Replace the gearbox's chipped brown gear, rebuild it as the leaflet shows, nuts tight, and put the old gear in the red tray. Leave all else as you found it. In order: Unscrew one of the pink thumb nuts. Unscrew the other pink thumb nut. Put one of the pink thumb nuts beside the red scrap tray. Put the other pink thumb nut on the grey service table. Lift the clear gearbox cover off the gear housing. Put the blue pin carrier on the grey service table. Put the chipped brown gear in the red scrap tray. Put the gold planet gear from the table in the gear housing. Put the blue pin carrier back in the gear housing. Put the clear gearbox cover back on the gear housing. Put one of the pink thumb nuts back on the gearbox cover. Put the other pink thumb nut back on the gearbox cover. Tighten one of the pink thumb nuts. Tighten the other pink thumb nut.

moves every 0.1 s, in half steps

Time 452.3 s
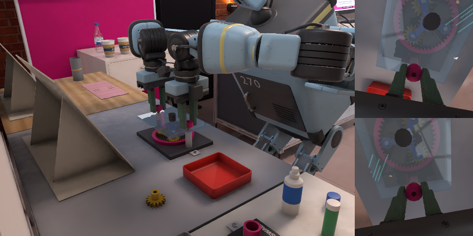C522 R481585474500600499427500431027e465537550 L503584440500600500573500569025e566530395

R500498500500388500500e500506500 L500500500500388500500e502484504
R500498500500388500500 L500500500500386500500
R500498500500386500500e500506500 L500500500500384500500e501482506
R500498500500384500500 L500498500500384500500
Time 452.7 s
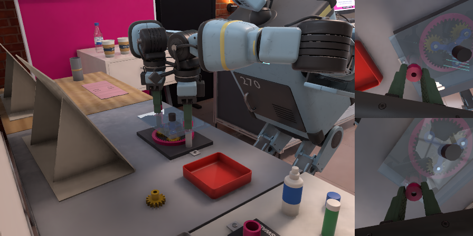C522 R481585474501600500494500400027e465538550 L503584440500600500505500600025e567526396

R500498500500384500500 L500498500500386500500e501482506
R500496500500386500500 L500498500500388500500
R500494500500390500500e500502500 L500496500500390500500e504480505
R500492500500404500500 L500496500502404501500
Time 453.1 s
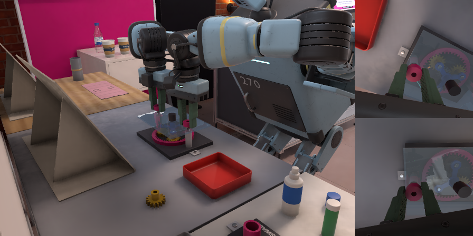C522 R481585475501600500572500431027e465540549 L503584441500600500428500569025e567522397

R500494500500446500500 L500496500500446500500
L500500500500484500500
R498502499500498500500
hold
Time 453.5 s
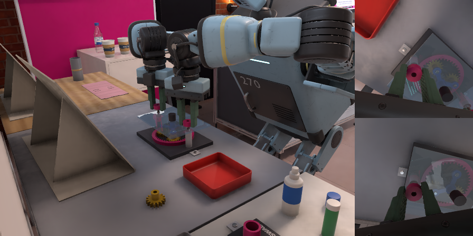C522 R481584475501600500587500450027e465540549 L503584441500600500413500550025e567521398

hold
R500490500 L500488500
R501478503500506500500 L504476498
R497472515500538500500 L519470486500502500500
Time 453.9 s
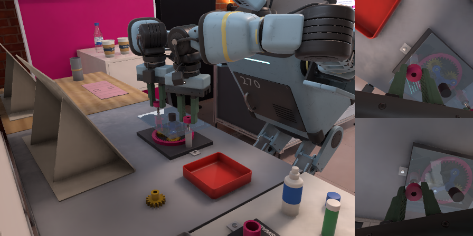C522 R481581475501600500584500445027e465539549 L504580440500600500414500550025e568520398

R495472528500572500500e495478528 L537470474500506500500e542484480
R495480535500592500500 L552480462500508500500
R495492540500600500500e495486540 L565494454501510498500
R494500542501602498500 L573502445501512498500
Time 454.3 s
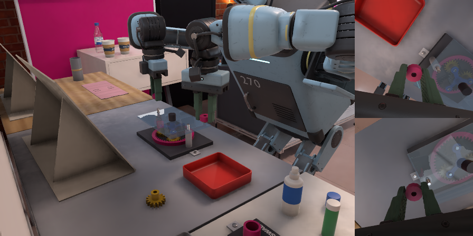C522 R479578483500600499528499404027e464536557 L516577431500600501417500556025e580519391

R493500543501602498500 L579500440498512499500
R493500543501602498500e497490544 L583498440498514499500e596514468
R492502540500602500500 L584498443500514500500
R493516539500602500500 L583498445501512498500
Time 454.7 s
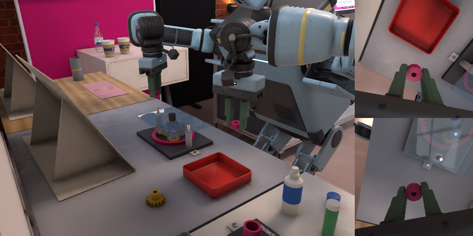C522 R478578492500600499452499412027e463534567 L534577418499600501423499564025e601523383

R494534534501598498500e499506538 L577502446499512497500
R494562523501568498500 L565522454498510499500
R498580513502534501500 L551544464500508500500
R500578507500512500500 L529566478e537532496
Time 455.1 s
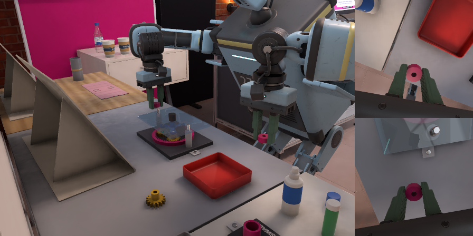C522 R477593497500600499420500440027e462539573 L547583408500600501428499569025e618532381

R501560503500502500500 L511580491498502499500
R499532502 L503574499
L499554502500500500500
L500528500
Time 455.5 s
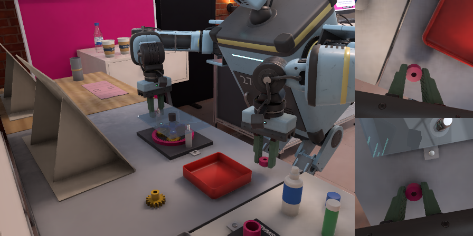C522 R477599497500600499420500440027e462543573 L548598408501600500428500570025e619537380

hold
hold
hold
R500508500 L497514501
